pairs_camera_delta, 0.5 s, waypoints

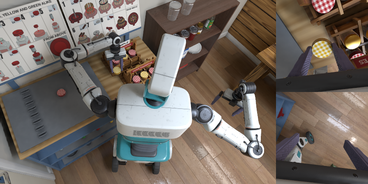R 538 103 1186, -8 47 88, 84 50 -20, 128. L -149 -157 1324, -3 62 78, 95 -23 21, 56. Base. Camera 2054, 8 -48 -88

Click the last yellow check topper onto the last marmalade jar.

R: position x=+0 y=+0 z=+0 rotation rx=+0.0 ry=-0.1 rz=+0.0 | L: position x=+84 y=-29 z=+28 rotation rx=-0.1 ry=+3.4 rz=+5.8 grip=-9 | base forward=+0 left=+0 turn_left=+0.0
